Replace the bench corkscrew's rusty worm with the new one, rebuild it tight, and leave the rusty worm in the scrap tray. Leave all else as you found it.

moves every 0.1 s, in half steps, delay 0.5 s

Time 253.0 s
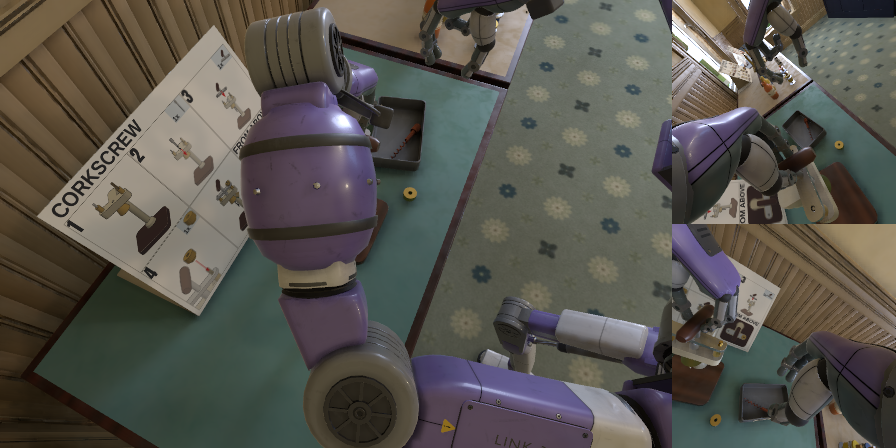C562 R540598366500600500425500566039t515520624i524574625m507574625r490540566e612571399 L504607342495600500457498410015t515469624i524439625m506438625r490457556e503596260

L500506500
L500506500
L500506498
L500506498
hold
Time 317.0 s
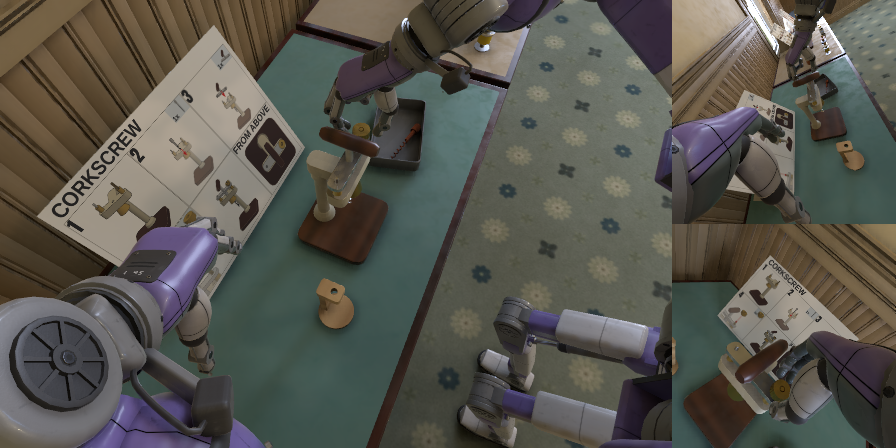C562 R508616353499600500401499514034t515523624i524571625m507571625r490540566e593579395 L468594280500600500495500400096t515512623i524395624m506394625r490460566e506592219

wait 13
Rt500501500i500499500m500499500
Rt500505500i500496500m500495500
hold
Rt500504500i500496500m500495500
Rt500504500i500496500m500495500
Rt500504500i500496500m500495500
R500500500500502500500t500499500i500495500m499500500
R500500498500528498500t501505499i499498500m500497499
R500502498500564498500t501514496i499495498m500493497r500500497
R499502498500582500500t502520494i498492497m500490496
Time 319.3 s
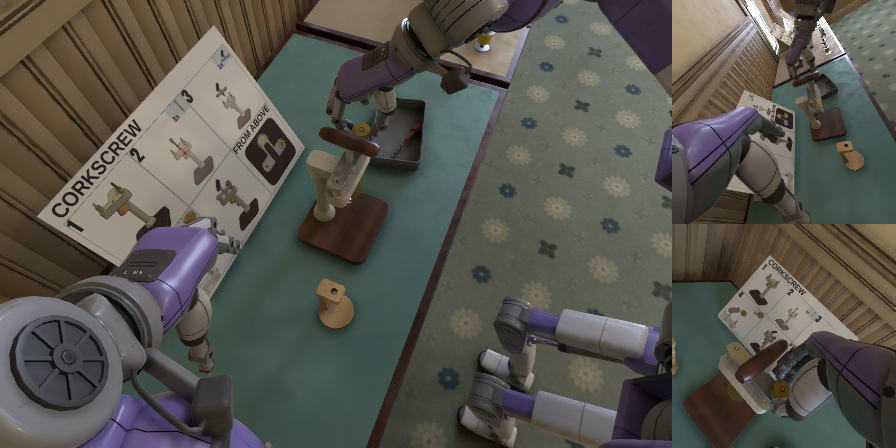C562 R508616353500600500401500515023t515528624i524566625m507565625r490540566e593579395 L468594280500600500495500400096t515512623i524395624m506394625r490460566e506592219

R498502500500586500500t503521493i498491496m499489495r500500497e450468452
R500502500502586500500i498491497r500500497
R500502500502586500500t503517495i499493498m500491497
R500500500502558500500t500507498i500497499m500497499r500500501
R500500500502522500500t499499500i500500501m500501500
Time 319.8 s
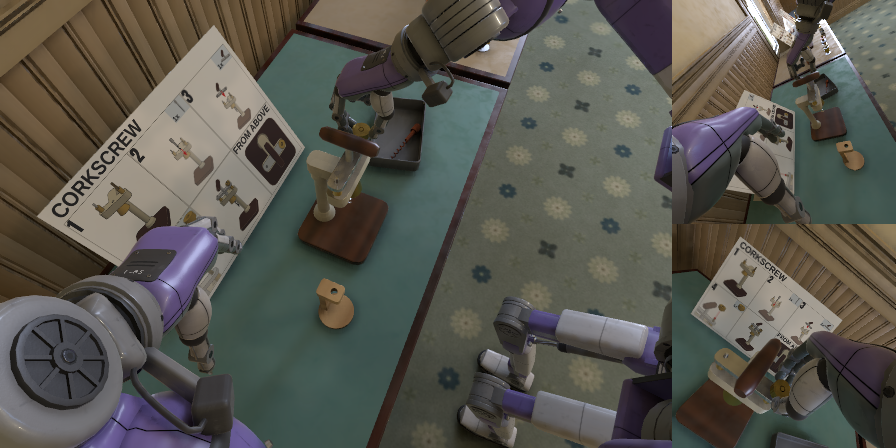C562 R508616353500600500414500551020t514530624i524564625m507564625r490540564e587575390 L468594280500600500495500400096t515512623i524395624m506394625r490460566e506592219

Rt499499500i500501500m500501500
Rt499498500i500501500m500502500
Rt500498500i500502500m500502500
Rt500496500i500505500m500505500
Rt500496500m500505500r500500502
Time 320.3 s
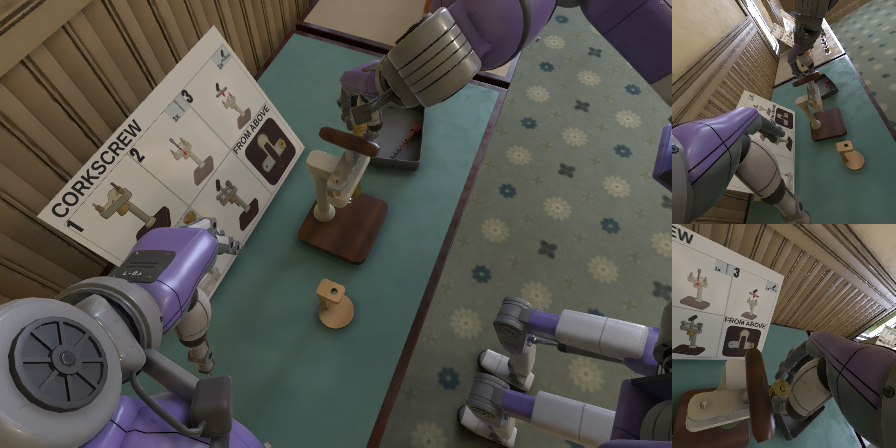C562 R508616353499600500457499590021t515529624i524565625m506565625r490540562e576571379 L468594280500600500495500400096t515512623i524395624m506394625r490460566e506593219

Rt501497500
Rr500500502
R500500500498498500500
R500500500498472500500r500500501
R500500500500436500500
R500500502500418500500
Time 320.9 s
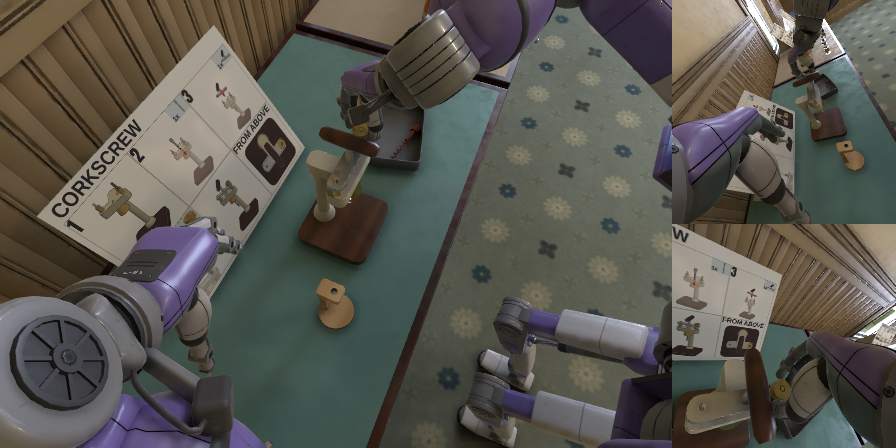C562 R508616353499600501457499590032t514524624i524570625m506571625r490540564e576571379 L468594280500600500495500400096t515512623i524395624m506394625r490460566e506593219

R500500502500412500500
R500500500500414500500
R500498500500416500500e546526538
R500498502500444502500
R500500502498478501500
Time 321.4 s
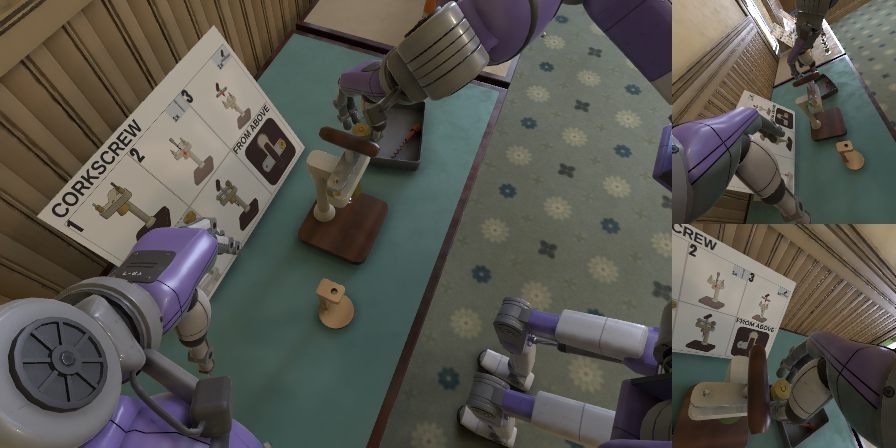C562 R508616352500600500431500572033t515523624i524571625m506571625r490540566e583573387 L468594280500600500495500400096t515512623i524395624m506394625r490460566e506593219

hold
hold
hold
hold
hold
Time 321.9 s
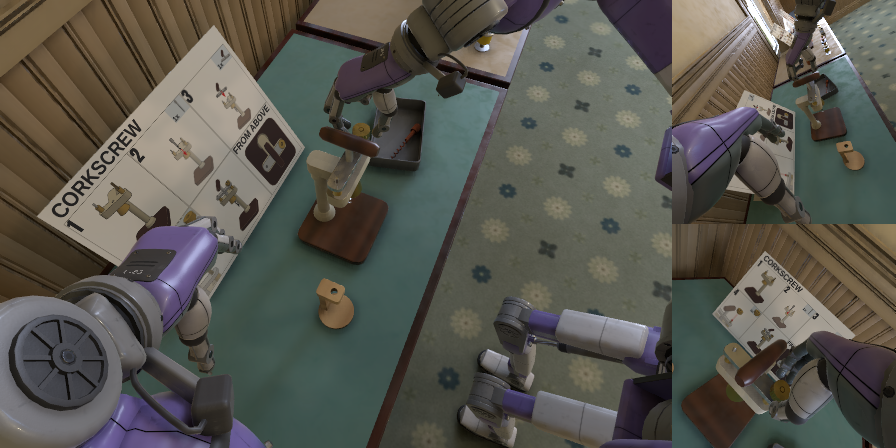C562 R508616353500600501401500515033t515523624i524571625m506571625r490540566e592579394 L468594280500600500495500400096t515512623i524395624m506394625r490460566e506592219

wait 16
Rt500504500i500496500m500495500
hold
Rt500504500i500495500m500495500
Rt500503500i500496500m500495500
Rt500504500i500496500m500495500
Rt500498500i500495500m500498500
R500500500500516500500t500503499i499499499m500498499
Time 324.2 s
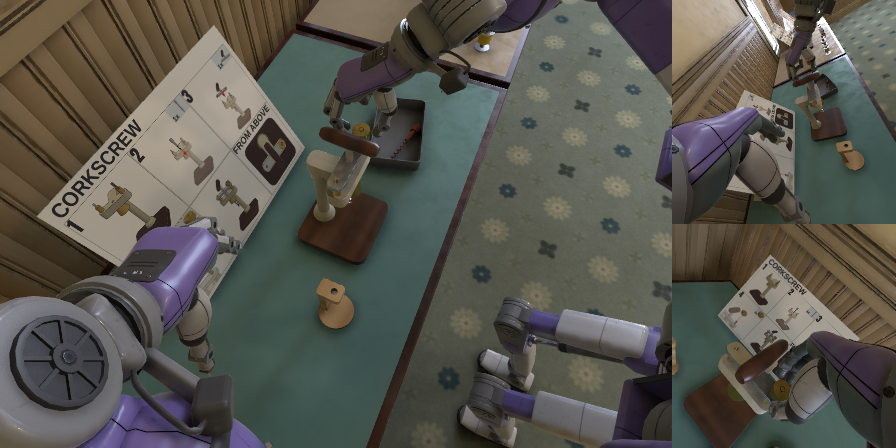C562 R508616353500600500401500514029t515525624i524569625m506569625r490540566e592579394 L468594280500600500495500400096t515512623i524395624m506394625r490460566e506592219

R502500499500550500500t501512497i499496498m500495497r500500498
R502500499500576498500t502520494i498493497m500491496r500500497
R500500498502588500500t502520494i498490497m500490496r500500497
R500500498502586500500m500489496r500500497e447468448
R500498498500586500500r500500497
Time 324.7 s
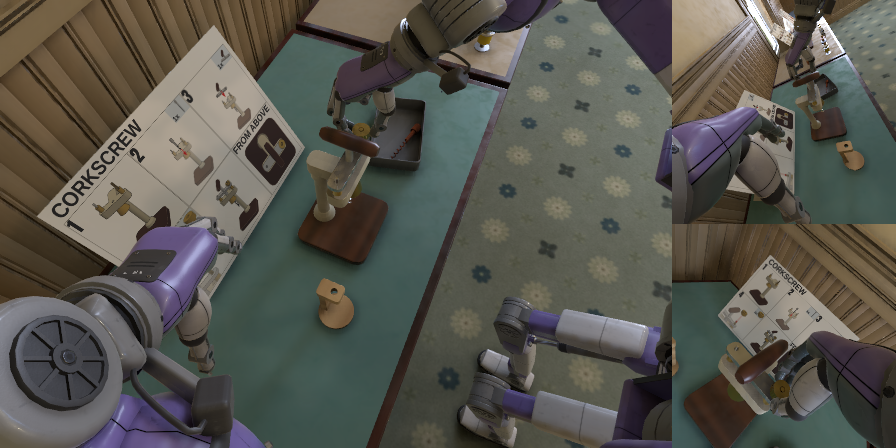C562 R508616353500600500401500516023t515526624i524563626m506564626r490540566e592578394 L468594280500600500495500400096t515512623i524395624m506394625r490460566e506592219

R500498498500570500500t502510498i499494499m500494498r500500499
R500500498502536500500t500501500i500499500m500499500r500500502
Rt500499500i500501500m500501500
Rt501499500i500502500m500501500
Rt501498499i500502499m500502499
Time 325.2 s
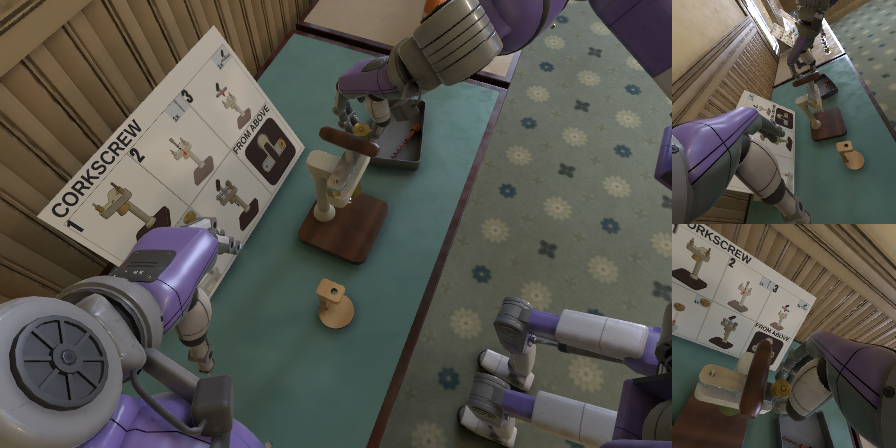C562 R508616353500600500436500577019t514530624i524564625m507564625r490540562e579571383 L468594280500600500495500400096t515512623i524395624m506394625r490460566e506592219

Rt500497499i500502499m500502499
Rt500496500i500504500m500504500
Rt500498500i500503500m500503500
R500498500500484500500t500498500m500503500r500500501
R498498501500450498500t500498501i500501501r500500502
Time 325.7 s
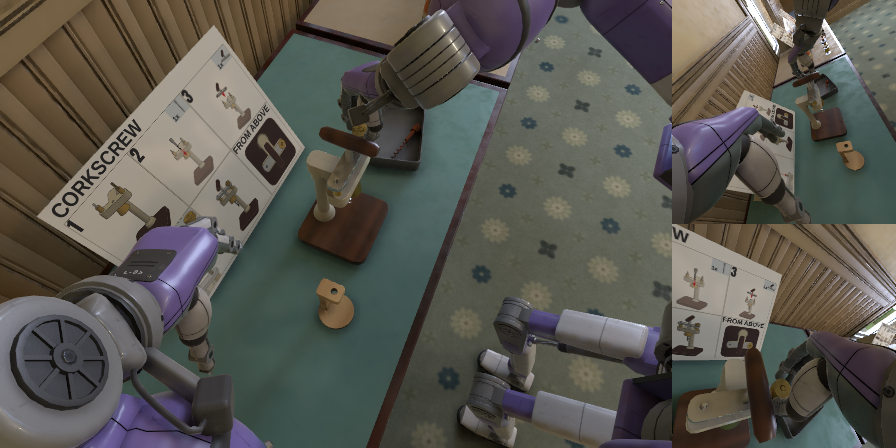C562 R508616352499600500457499590024t515528624i524566625m507567625r490540563e576570379 L468594280500600500495500400096t515512623i524395624m506394625r490460566e506592219

R500500502500424498500r500500502
R501500502498416500500i500501500r500500502
R500500502498412501500t501499500
R500500502500414502500
R500500502500430500500
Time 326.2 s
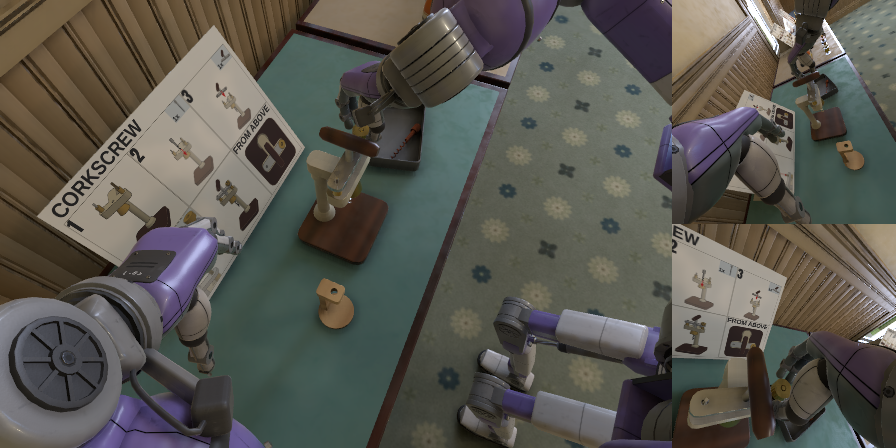C562 R508616352500600501442500581032t514524624i524570625m507571625r490540564e579571382 L468594280500600500495500400096t515512623i524395624m506394625r490460566e506592219

R500498502500466500500
R500498502498490501500
R500500498
hold
hold
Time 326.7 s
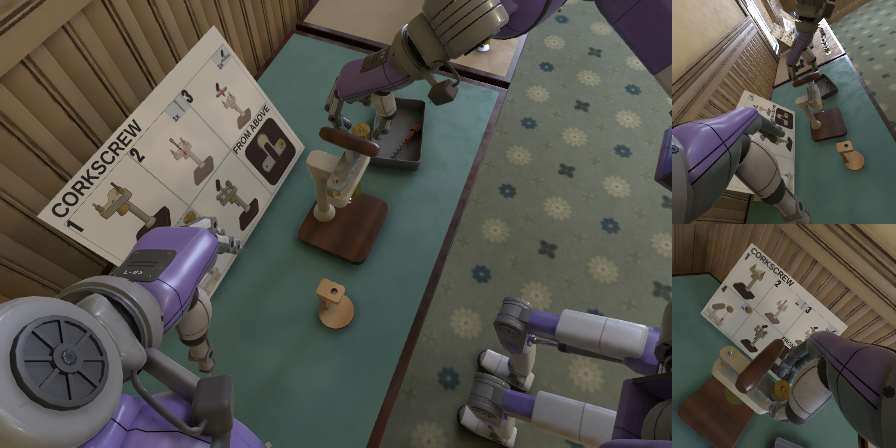C562 R508616353500600501402500519034t515522624i524571625m507571625r490540566e591579394 L468594280500600500495500400096t515512623i524395624m506394625r490460566e506592219

hold
hold
hold
hold
hold
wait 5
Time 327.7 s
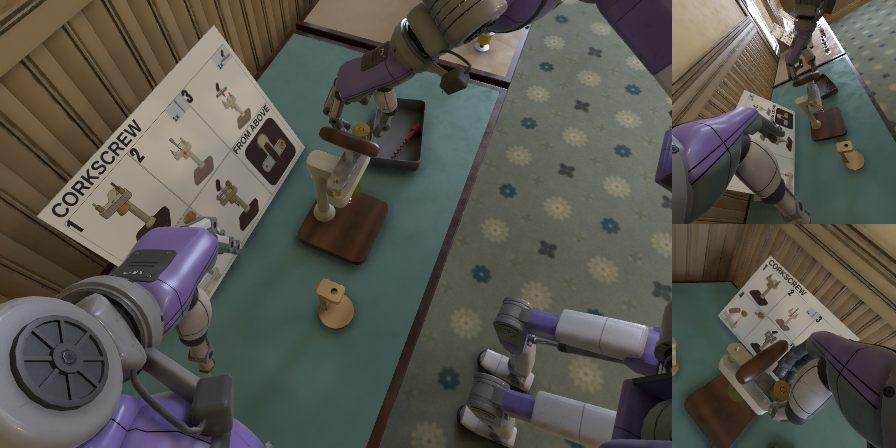C562 R508616353500600500401500514034t515522624i524571625m507571625r490540566e592579395 L468594280500600500495500400096t515512623i524395624m506394625r490460566e506592219

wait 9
Rt500505500i500496500m500496500
hold
Ri500496500m500496500
Rt500504500i500496500m500495500
Ri500496500
Rt500499500i500496500m500495500
Ri500496500m499500500
Rt500502500i499500500m499499500
Rt501510498i499497499m500496498r500500499
Rt501517496i499494498m500492497r500500497
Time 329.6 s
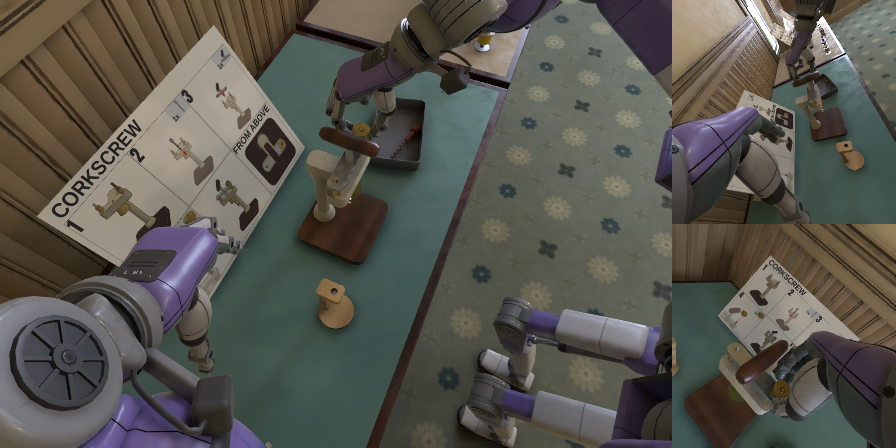C562 R508616353500600500401500514022t515527624i524565625m507565625r490540566e592579395 L468594280500600500495500400096t515512623i524395624m506394625r490460566e506592219

R500500500500520500500t501515496
R500502500500554498500i499493498m499492497r500500497e477472478
R500502500500578498500t501514496r500500497
R500500500502586500500t501515496i498492498
R500500500502586500500t502517495m500491497r500500497
R502502500500588500500t502519494i498490497m500490496
R502502500500568500500t501510497i499495498m500495498r500500499
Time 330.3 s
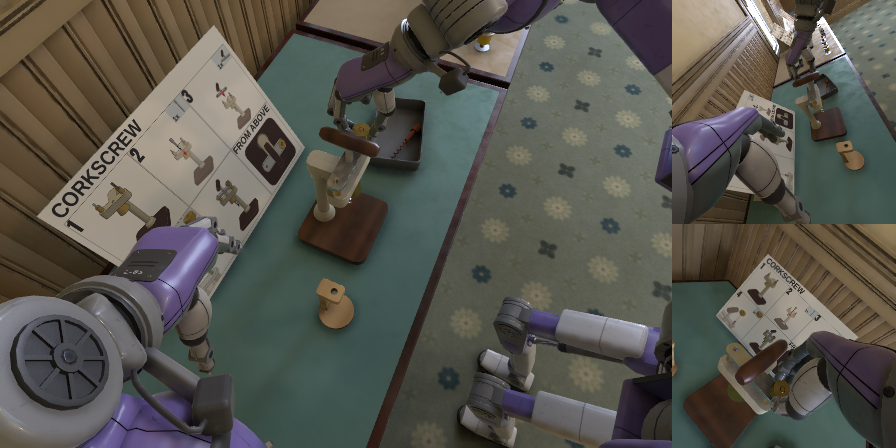C562 R508616353500600499403500526019t515529624i524563625m506564625r490540563e590577392 L468594280500600500495500400096t515512623i524395624m506394625r490460566e506592219

R502502500502534500500t499500500i501500500m499500500r500500502
Rt500499500i500501500m500501500r500500502
Rt500498500i500502500m500502500
R500500500t500498500i499502500m500503500
Rt500498500i500502500m500503500
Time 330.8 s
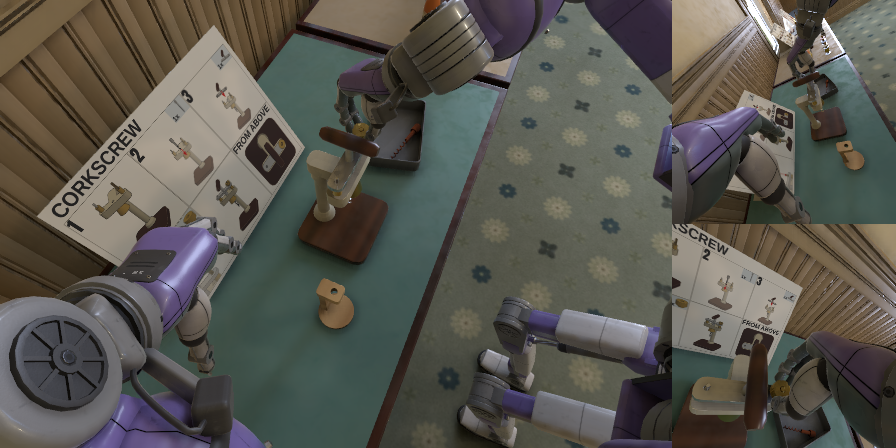C562 R508616352500600500450500587018t515530624i524563625m506563625r490541559e577571380 L468594280500600500495500400096t515512623i524395624m506394625r490460566e506593219

Rt500495500i500506500m500505500r500500502
Rt500496500i500505500r500500504
Rm501503500
Rr500500503
R500500500500480500500
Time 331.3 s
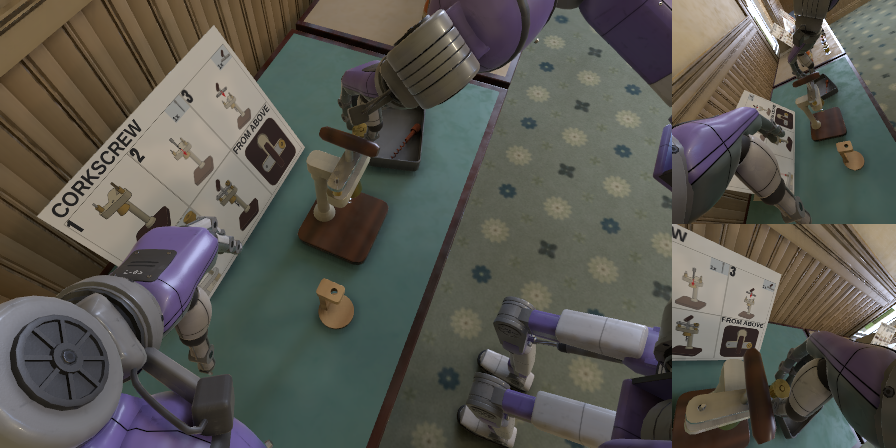C562 R508616353500600501457499590025t515527624i524566625m505567625r490541561e576571379 L468594280500600500495500400096t515512623i524395624m506394625r490460566e506593219

R500500500499446498500
R501500502499422498500
R500500500500414500500e555518551
R498500500500412502500
R498500500500414502500
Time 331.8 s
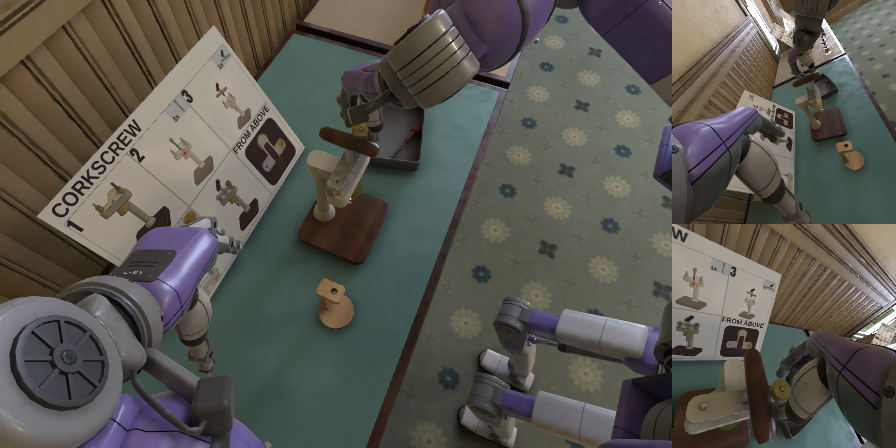C562 R508616353500600501455499589034t515523624i524571625m506571625r490540565e577571380 L468594280500600500495500400096t515512623i524395624m506394625r490460566e506593219

R500500502498434501500
R500498502498468501500
hold
R500500500500500500500
hold
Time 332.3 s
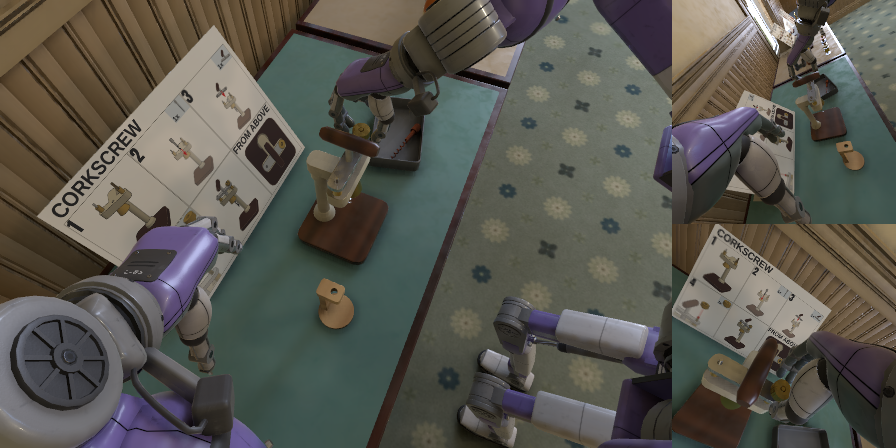C562 R508616352500600501407500536034t515522624i524571625m506571625r490540566e590577393 L468594280500600500495500400096t515512623i524395624m506394625r490460566e506593219

hold
hold
hold
hold
hold
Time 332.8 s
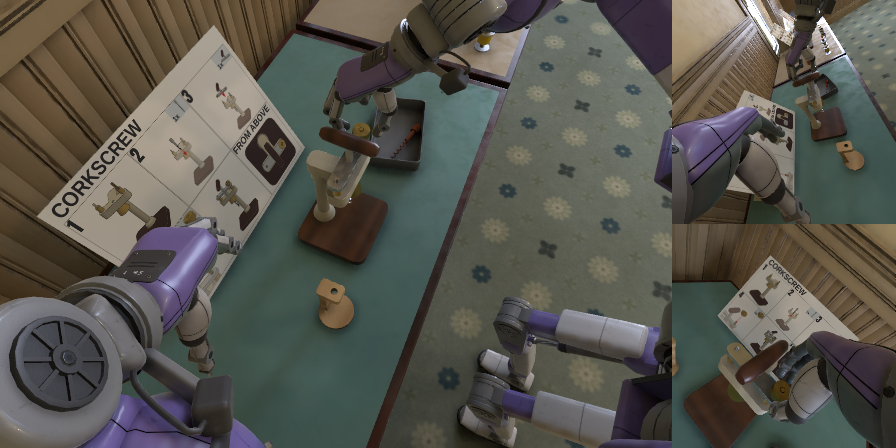C562 R508616353500600500401500514034t515522624i524571625m506571625r490540566e592579394 L468594280500600500495500400096t515512623i524395624m506394625r490460566e506593219

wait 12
Rt500503500i500496500m500497500
Rt500505500i500495500m500495500
Rt500505500i500495500m500495500
Rt500504500i500495500m500495500
Rt500499500i500495500m500495500
Ri500495500m500495500
R500500500500508500500t500502500i499499500m500499500
R502502499500538500500t501511498i499495498m500496498r500500499
R502502499500570498500t502519495i498492497m499493496r500500497
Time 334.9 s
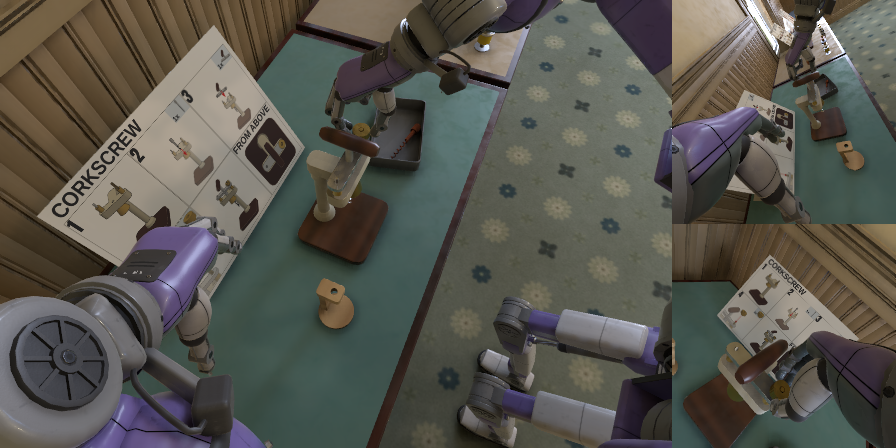C562 R508616353500600500401500515024t515527624i524566625m506566625r490540566e592579394 L468594280500600500495500400096t515512623i524395624m506394625r490460566e506593219

R500500498500584498500t502521493i498488496m499489495e455462458
R500500498500588500500t502519494r500500497
R500500500502588500500t502520494i498487496m500489496r500500497
R500500500502578500500t502514496i499491497m500492497r500500498
R500500498502546500500t500504499i500498499m500498499r500500501
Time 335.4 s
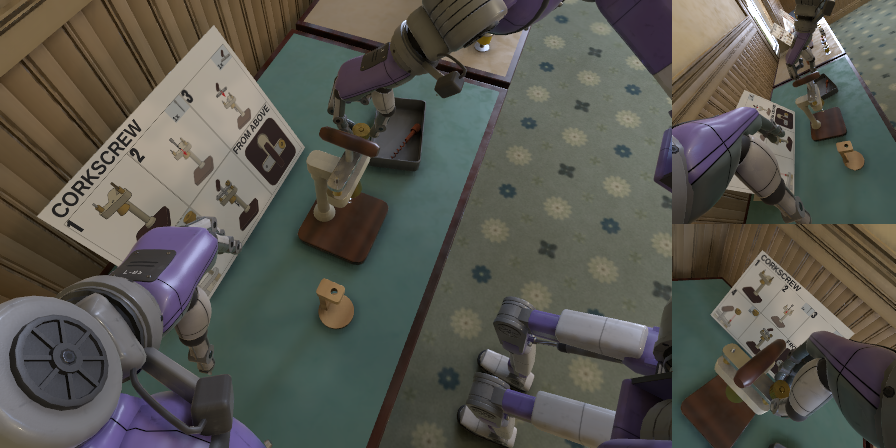C562 R508616353500600500406500534020t515529624i524564626m507564626r490540565e588576391 L468594280500600500495500400096t515512623i524395624m506394625r490460566e506593219

Rt500499500i500501500m500501500r500500502
Ri499502500m500501500
Rt501499500i499502500m500502500
Rt500498500i499502500m500502500
Rt500494500i500506500m500506500r500500501
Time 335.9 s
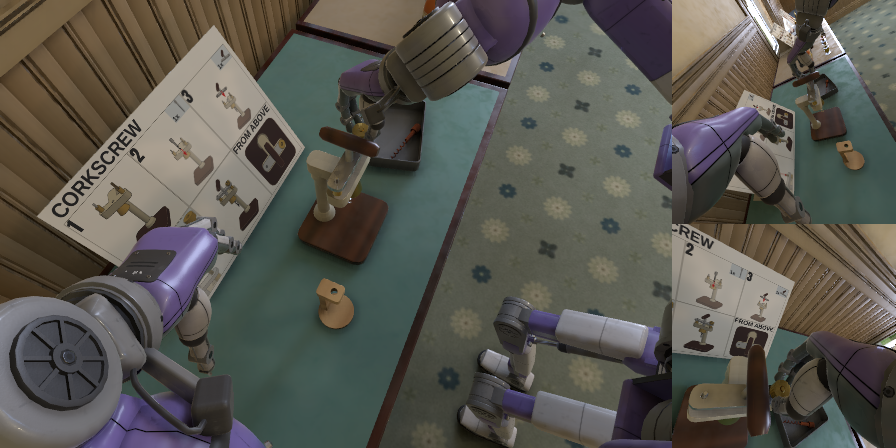C562 R508616353500600500454500589019t514529624i524563625m506563625r490540561e576571380 L468594280500600500495500400096t515512623i524395624m506394625r490460566e506592219

Rt500495500r500500502
Rt501497500r500500503
Ri500501500
R500500500500492500500
R500500500498460500500
R501500502498430500500
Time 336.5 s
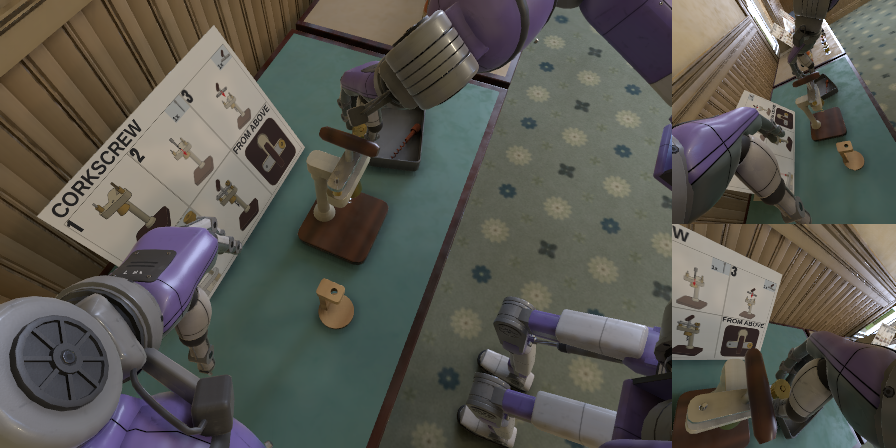C562 R508616352500600501457499590031t514524624i524569625m506570626r490540563e576571379 L468594280500600500495500400096t515512623i524395624m506394625r490460566e506592219

R501500502500416500500
R500500500500414500500
R500500500500412500500
R500500502500420502500
R500498502500454502500e526514519
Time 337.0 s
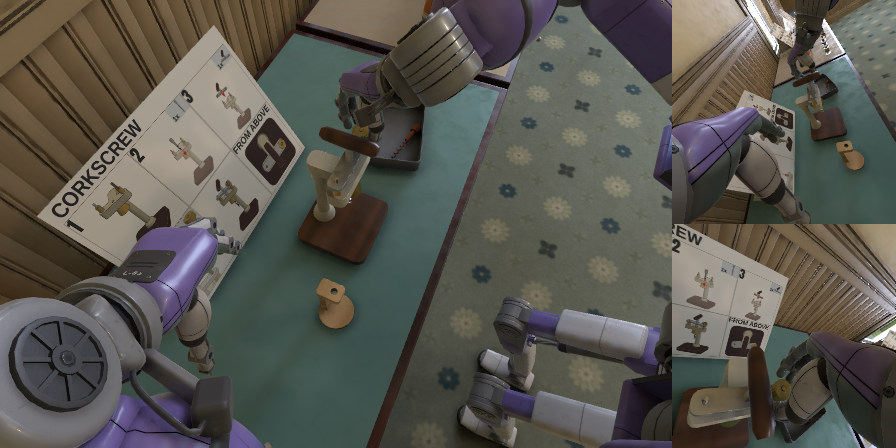C562 R508616352500600500439500580034t515522624i524572626m506572626r490540566e581572385 L468594280500600500495500400096t515512623i524395624m506394625r490460566e506592219

hold
R500500498498498500500
R500500500
hold
hold
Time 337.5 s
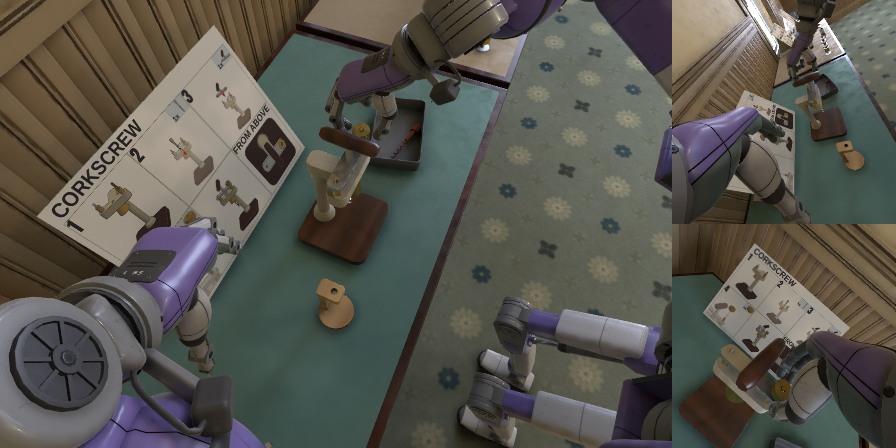C562 R508617353500600501401500517034t515522624i524572626m506572626r490540566e592579394 L468594280500600500495500400096t515512623i524395624m506394625r490460566e506593219

hold
hold
hold
hold
hold
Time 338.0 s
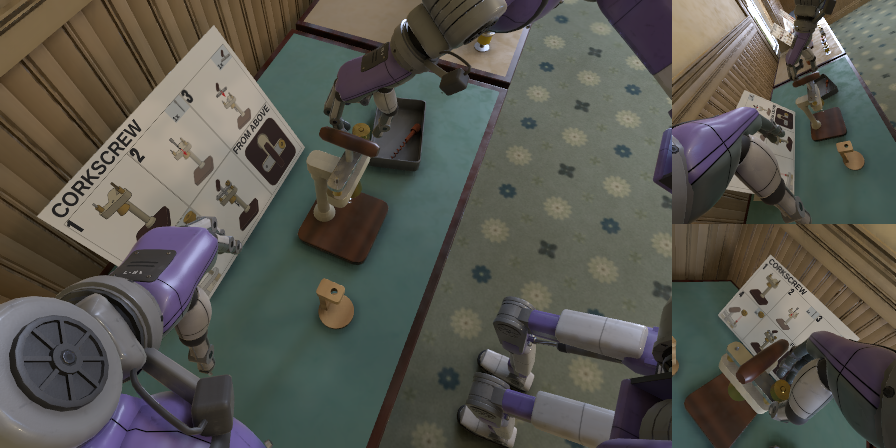C562 R508616353500600500401500515034t515522624i524572625m506572626r490540566e592579394 L468594280500600500495500400096t515512623i524395624m506394625r490460566e505593219

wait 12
Rt500502500i500497500m500497500
Rt500505500i500495500m500494500
Ri500495500
Rt500504500i500494500m500494500
Rt500504500i500494500m500494500
Rt500499500i500494500m500499500
Rt500503499i499498499m500497498
Rt501512497i499495498m500494497r500500498
Rt502520494i498491497m500490496r500500497
Rt501515496i499493498m500492497r500500497
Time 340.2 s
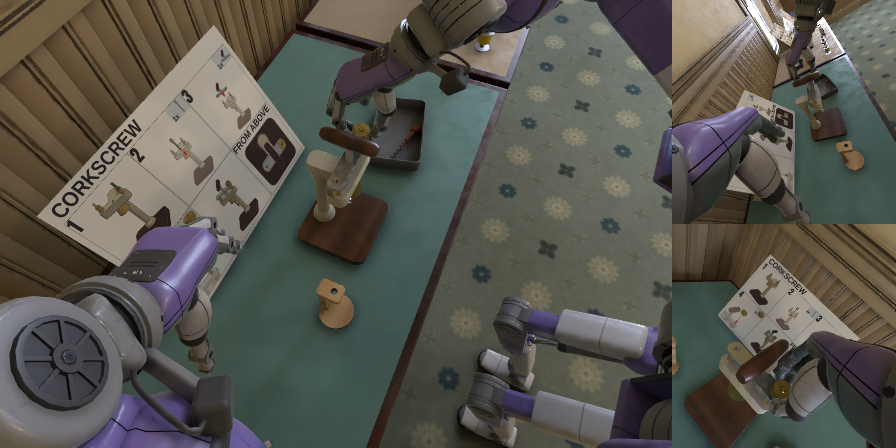C562 R508616353500600500401500515023t515527624i524565626m506565626r490540566e592579394 L468594280500600500495500400096t515512623i524395624m506394625r490460566e505593219

R500500500500504500500t501513496r500500497
R500500500500532500500r500500497
R502500500500566500500r500500497
R500500500500582500500
R500500500500586500500t501515496i498492497m499491496r500501497
R502500500500586498500t501517495i498491497m499490496
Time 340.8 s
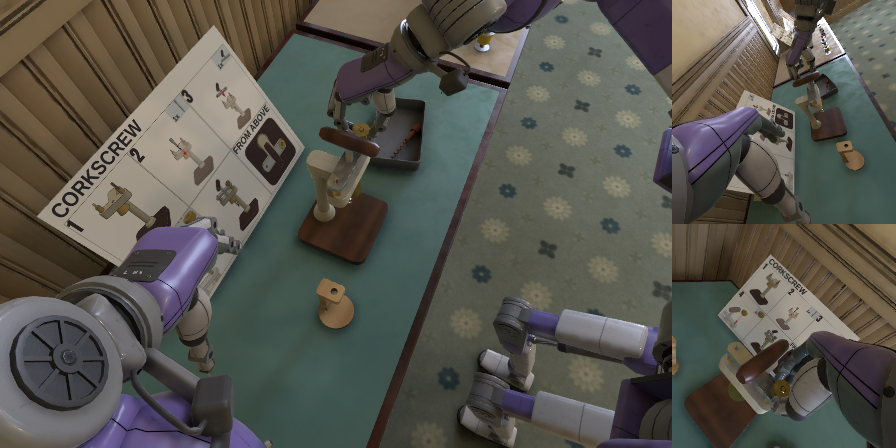C562 R508616353500600500401500515020t515529624i524563625m507564625r490541563e592579394 L468594280500600500495500400096t515512623i524395624m506394625r490460566e505593219

R502500500502582499500t501515496i499493498m499492497e448476446
R502500500502554499500t500506498i500497499m500497499r500499501
R502500500502520500500t500499500i500501500m501501500r500499502
R502500500500504500500t500499500m501501500
Rt500498500i500502500m500502500
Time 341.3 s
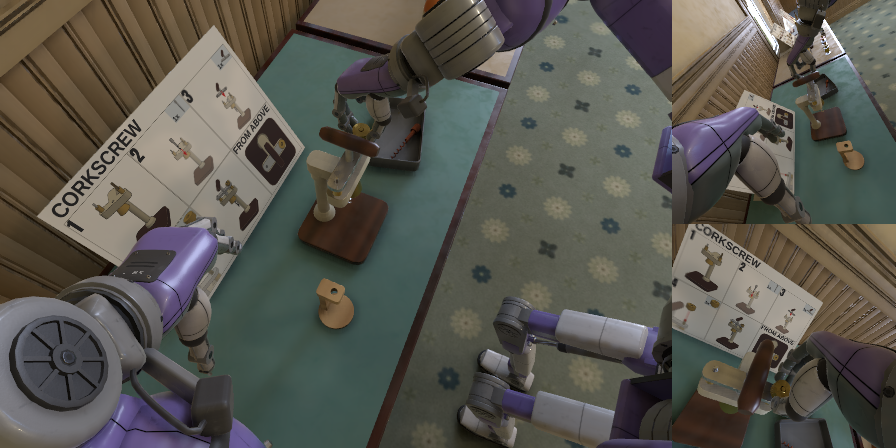C562 R508617353500600499430500572020t515529624i524563625m506564625r490541558e581572384 L468594280500600500495500400096t515512623i524395624m506394625r490460566e505593219

Rt500498500i500502500m500502500
Rt500495500i500506500m500506500r500500501
Rt500496500r500500504
Rt500498500r500500505
Rr500500504
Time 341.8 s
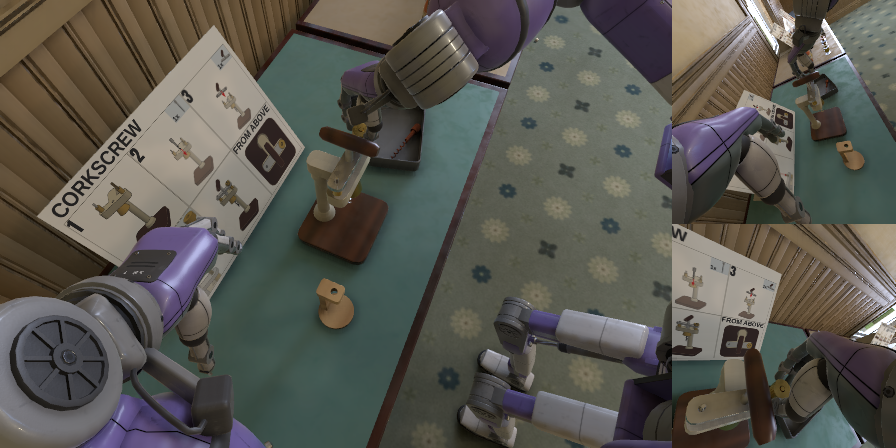C562 R508617353500600500457500590024t515527624i524565625m507566625r490541559e576570379 L468594280500600500495500400096t515512623i524395624m506394625r490460566e506592219

R500500500500496500500r500500503
R500500500500468500500
R500500500500434500500
R504500501500416500500
R504498501500414500500
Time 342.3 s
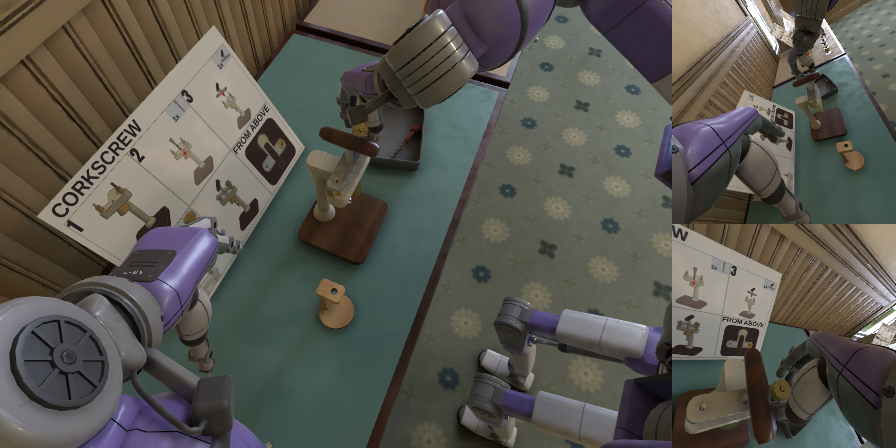C562 R508617353500600500457500590034t515523624i524571625m507572626r490540564e576570379 L468594280500600500495500400096t515512623i524395624m506394625r490460566e506592219

R500498500500414500500
R500500500498418500500
R500500502498446501500
hold
R500500500
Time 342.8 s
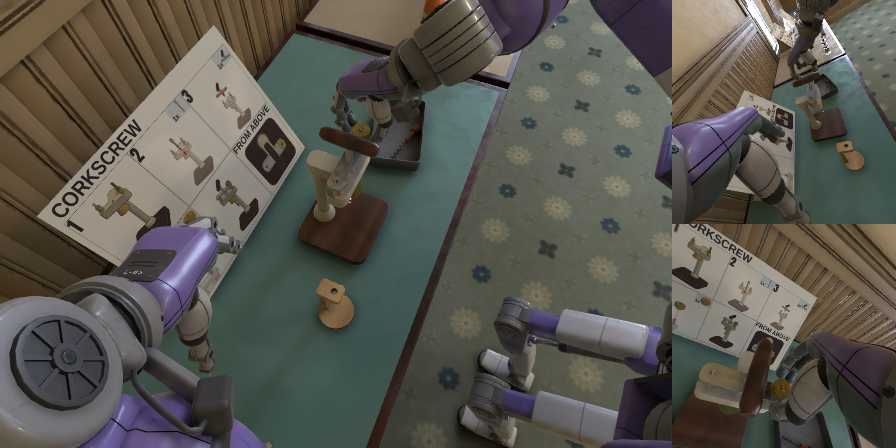C562 R508616353500600501415500552034t515523624i524571625m507572626r490540566e587574389 L468594280500600500495500400096t515512623i524395624m506394625r490460566e506592219

R500500500500500500500
hold
hold
hold
hold
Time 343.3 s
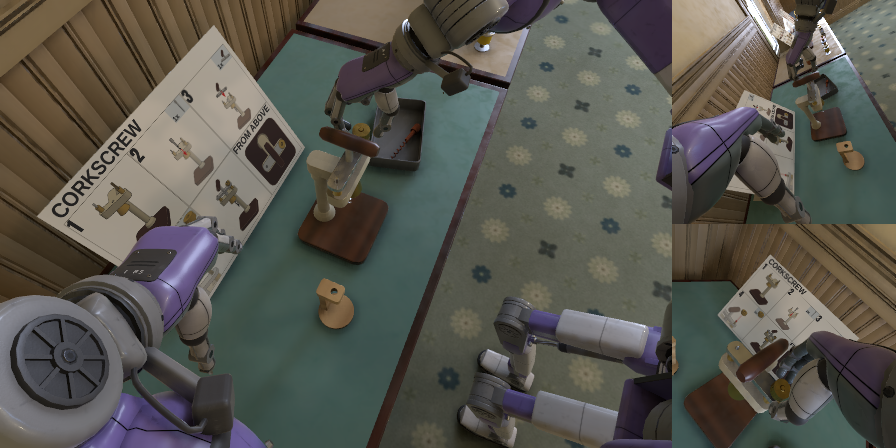C562 R508616353500600500401500515034t515523624i524571625m507572626r490540566e593579395 L468594280500600500495500400096t515512623i524395624m506394625r490460566e506592219

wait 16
Rt500502501i499496500m499496500
Rt500504501i499495500m499494500
Ri500495500
Rt500505500i500495500m500494500
Rt500506500i500494500m500494500
Rt500506500i500499500m500500499
Rt500504499i500497499m500497499
Rt501512496i499493498m500493497r500500498
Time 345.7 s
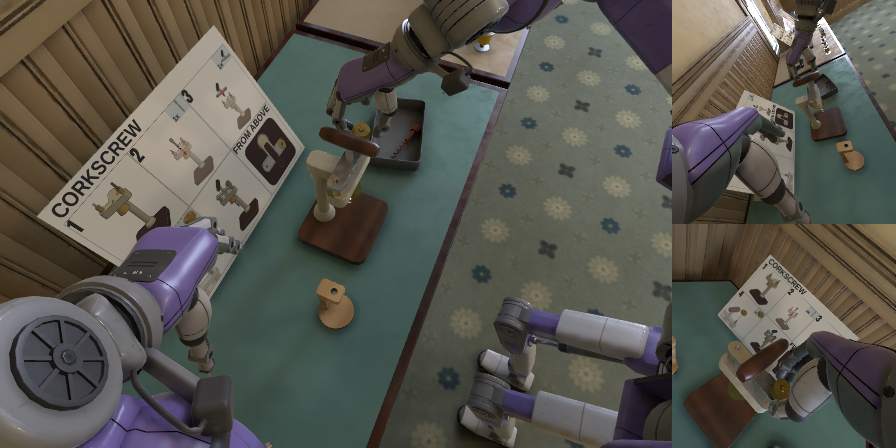C562 R508616353500600500401500515026t515526625i524567626m506567626r490540566e593579395 L468594280500600500495500400096t515512623i524395624m506394625r490460566e506592219

Rt501519493i498488496m500488495r500500497
Rt501521493i498487496m500488495r500500497
R500498498500508500500r500500497
R500498498500540500500r500500497
R500500498500570500500t502521493m499488496r500500497e467466469
R500500500500582500500r500501497
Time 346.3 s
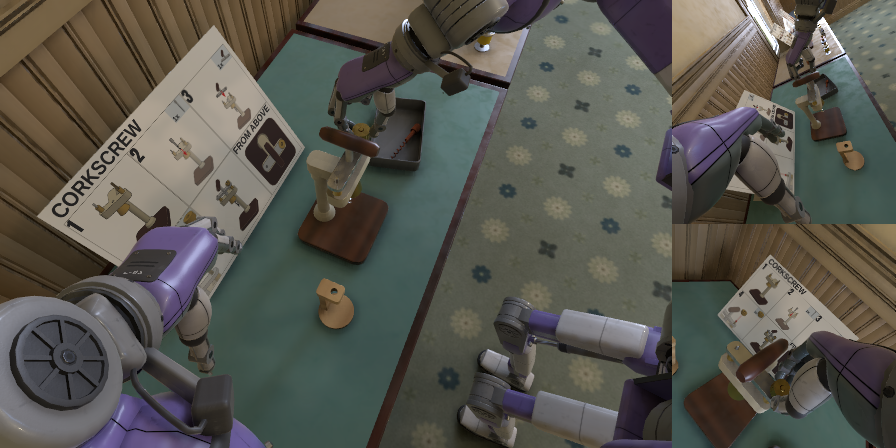C562 R508616353500600500401500515019t516530624i524564626m506564625r490540564e593579395 L468594280500600500495500400096t515512623i524395624m506394625r490460566e506592219

R500500500500586500500
R500500500500590500500t504521493m500488495r500501498
R500498500502580499500t503515496i498492498m500492497
R500498500502548499500t500505499i499498499m500498499r500500501
Rt499500500i500501500m500501500
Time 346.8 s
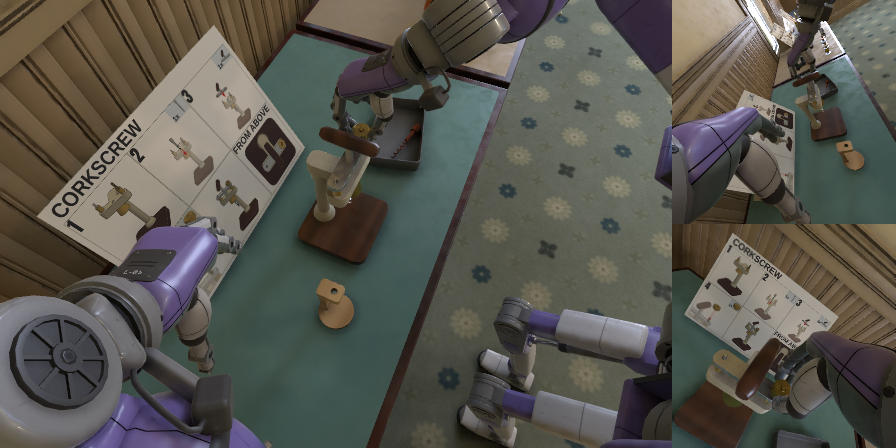C562 R508616352500600500416500554018t514530624i524563625m506564626r490541559e586574389 L468594280500600500495500400096t515512623i524395624m506394625r490460566e506592219

R500500500500502500500t500499500i500501500m500501500
R500500500t500499500i500502500m500502500
R500500500t500498500i500502500m500502500
Rt500494500i500506500m500506500r500499501
Rr500499504
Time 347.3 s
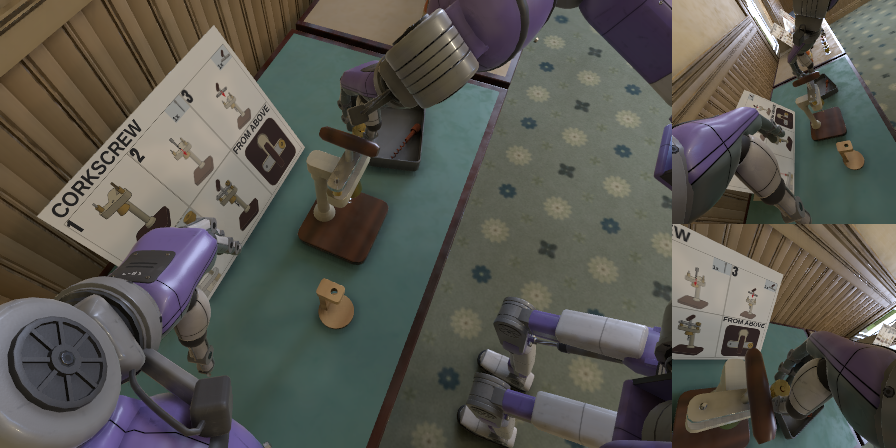C562 R508616353500600500457500590021t514529625i524564626m506565626r490542558e576571379 L468594280500600500495500400096t515512623i524395624m506394625r490460566e506592219

Rr500499505
Rt501499500r500500505
Rr500500503
Ri499500500r500500502
R500500500500492500500
R500500500500460500500
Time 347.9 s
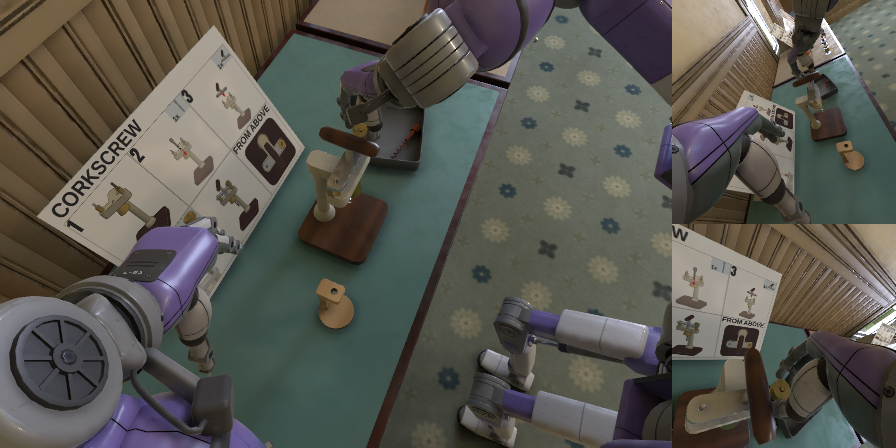C562 R508616353500600500457500590033t514522625i524571626m506571626r490540561e576571379 L468594280500600500495500400096t515512623i524395624m506394625r490460566e506592219

R500500500500430500500
R501500502500416500500
R500500502498412500500
R500500500498412500500e553526544
R500500500500420502500
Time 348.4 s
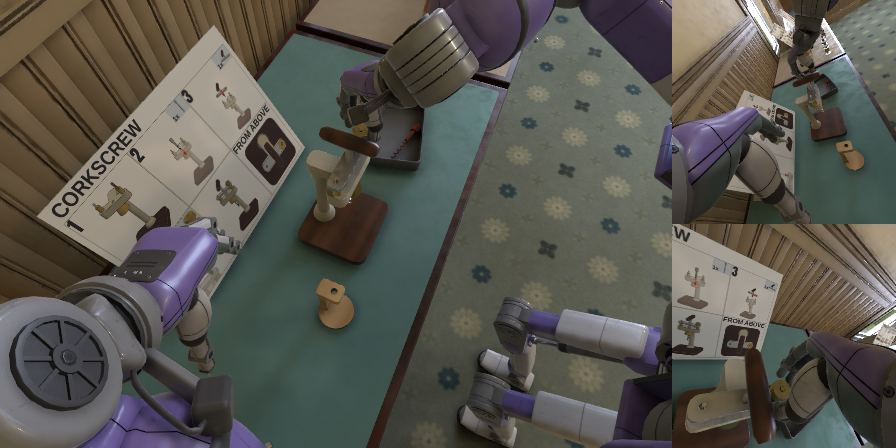C562 R508616352500600500451500587034t515522625i523571626m506572626r490540566e578571382 L468594280500600500495500400096t515512623i524395624m506394625r490460566e506592219

R500500500500452502500
R500500500
hold
hold
hold
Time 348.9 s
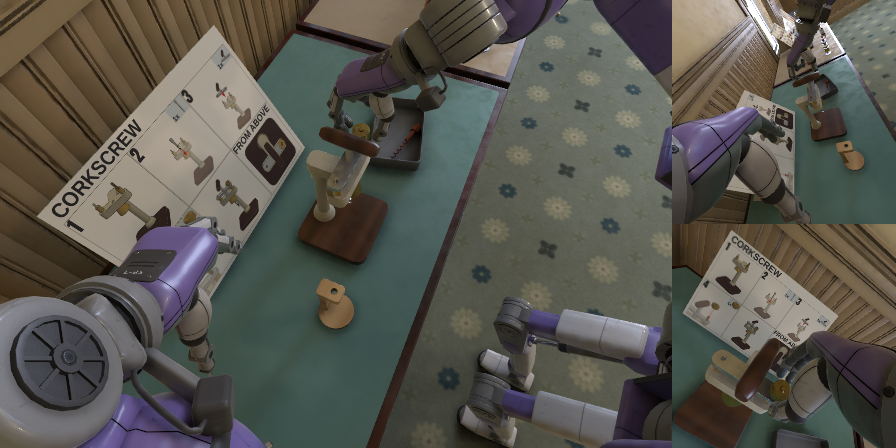C562 R508616353501600501404500527034t515522625i523571626m506572626r490540566e592578394 L468594280500600500495500400096t515512623i524395624m506394625r490460566e506592219

hold
hold
hold
hold
hold
hold
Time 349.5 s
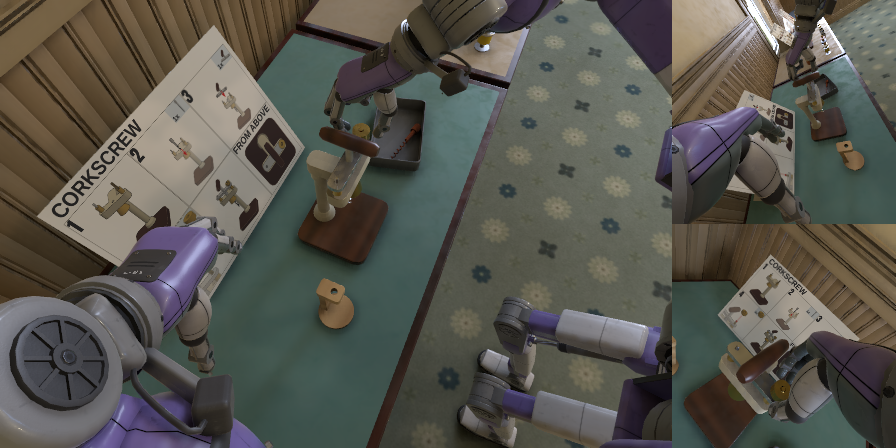C562 R508616353500600500401500515034t515522625i523571626m506571626r490540566e592579394 L468594280500600500495500400096t515512623i524395624m506394625r490460566e506592219

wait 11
Rt500502500i500499500m500498500
Rt500507500i500494500m500494500
hold
Rt500506500i500494500m500494500
Rt500506500i500494500m500494500
Rt500500499i500494499m500498499
Rt500507498i500497499m500496498
Rt501515495i499494497m500493496r500500498
Rt502521493i499492497m500490496r500500497
R502500500500522500500t502517495i499493498m500492497r500500497
R500500500500558500500r500500497
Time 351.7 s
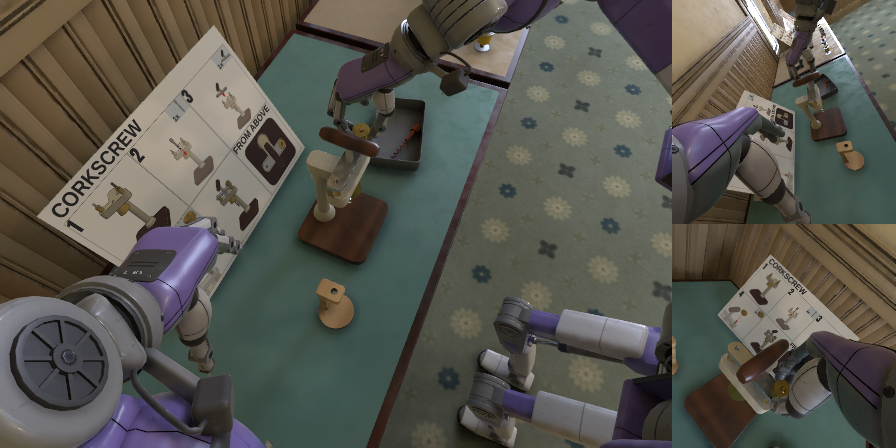C562 R508616353500600500401500515021t515528625i524564626m506564626r490540566e592579394 L468594280500600500495500400096t515512623i524395624m506394625r490460566e506592219

R500498500500580500500i498492498r500500497
R500498500500586500500t502518495m500491497r500500497
R498500500500586500500t502519494i498490497m499490496r500501497e447470448
R500500500502586500500t502520494
R500498500502562500500t501510497i499495498m500495498r500500499
